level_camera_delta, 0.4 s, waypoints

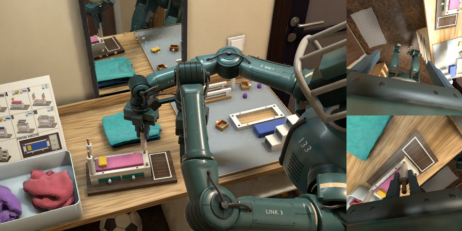R -121 1041 1109, 0 100 0, 94 0 -33, 19. L 29 771 788, 0 100 0, 21 0 98, 110. Base. Camera 1205, -1 65 76, 100 1 0

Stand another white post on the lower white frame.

R502509501500500500490 L500500500 B500500500
